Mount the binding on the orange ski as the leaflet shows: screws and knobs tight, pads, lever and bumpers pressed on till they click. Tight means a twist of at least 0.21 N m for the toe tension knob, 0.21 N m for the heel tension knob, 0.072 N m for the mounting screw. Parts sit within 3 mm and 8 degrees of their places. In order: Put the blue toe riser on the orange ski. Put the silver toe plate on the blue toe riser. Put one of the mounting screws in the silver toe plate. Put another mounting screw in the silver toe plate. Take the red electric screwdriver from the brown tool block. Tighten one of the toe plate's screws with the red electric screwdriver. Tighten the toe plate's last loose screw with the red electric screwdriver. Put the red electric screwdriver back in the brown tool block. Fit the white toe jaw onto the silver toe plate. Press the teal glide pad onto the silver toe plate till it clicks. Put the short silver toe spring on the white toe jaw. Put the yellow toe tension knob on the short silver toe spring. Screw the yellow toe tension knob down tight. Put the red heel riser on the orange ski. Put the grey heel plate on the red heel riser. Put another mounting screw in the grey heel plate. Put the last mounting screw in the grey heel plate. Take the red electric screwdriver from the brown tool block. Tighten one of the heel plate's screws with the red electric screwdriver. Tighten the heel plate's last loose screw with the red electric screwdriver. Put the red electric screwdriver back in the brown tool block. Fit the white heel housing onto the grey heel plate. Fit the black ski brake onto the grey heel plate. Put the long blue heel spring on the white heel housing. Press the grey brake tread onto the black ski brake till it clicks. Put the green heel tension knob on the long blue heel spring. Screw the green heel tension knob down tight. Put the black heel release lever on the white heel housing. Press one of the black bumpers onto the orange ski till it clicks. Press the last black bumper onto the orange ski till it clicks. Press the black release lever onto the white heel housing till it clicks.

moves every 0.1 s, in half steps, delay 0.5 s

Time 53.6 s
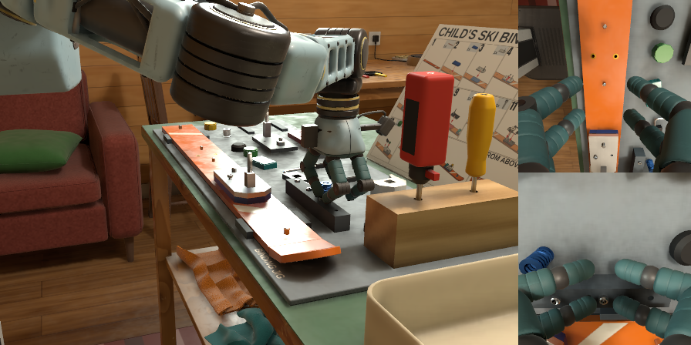C518 R529574445500600500534500406015t519485609i519516609m481515609r481485609e492513383 L477549511500600500594500534040t519528631i519472631m481472631r481528631e437496583

Rt500505500i500495500
Rt500502500i500497500m500499500r500501500
Rt500501498i500498498m500498498r500502498
Rt500501497i500497496m500496496r500504496
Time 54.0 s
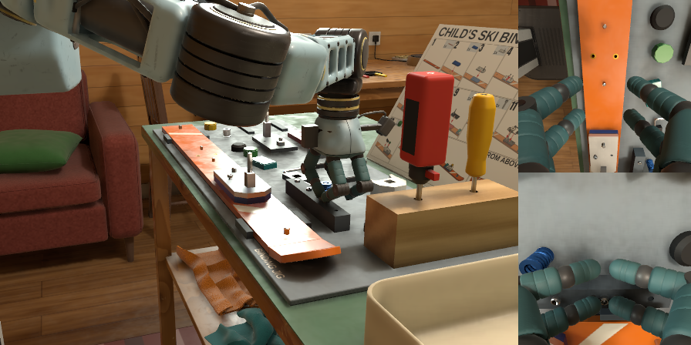C518 R529574445500600500534500406004t519490609i519511609m481510609r481490609e492513383 L477549511500600500594500534040t519528631i519472631m481472631r481528631e437496583

Ri500497497r500504497
Rm500497498
Rt500502499i500497498m500496498r500504498
hold
hold
